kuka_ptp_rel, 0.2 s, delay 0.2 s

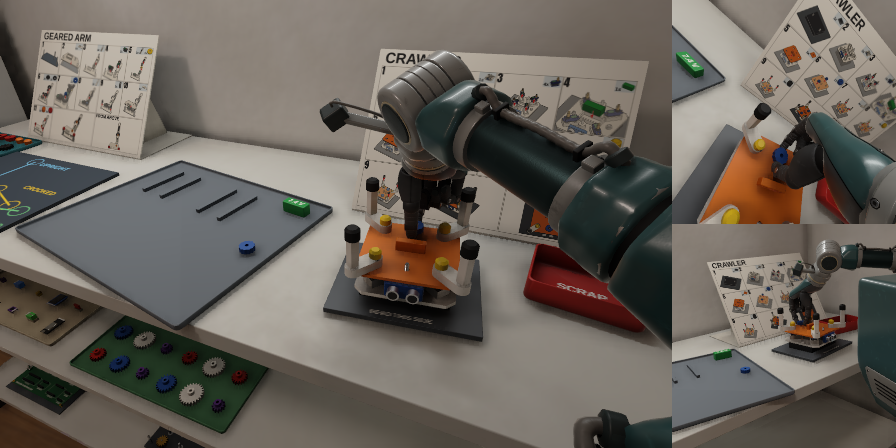R joints 97 30 -87 98 70 -71 49, 592 17 82, -1 -1 -100, 93 37 -1, 10, tips 16 29 124, 15 64 125, 7 44 69, -10 40 61, -21 40 55. Torso joints 553. Camera 171 -230 377, 62 59 -53, 68 -73 -1

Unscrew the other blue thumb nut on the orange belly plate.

PTP_REL {A1 -3.07, A2 -1.83, A3 4.40, A4 -7.85, A5 12.93, A6 -2.96, A7 -28.36}
GRIP(0.0)
SET_middle({middle_x 0.0, middle_y 0.0, middle_z -1.4})
SET_ring({ring_x 0.0, ring_y 0.5, ring_z -1.2})
SET_little({little_x -0.3, little_y -0.1, little_z -1.1})
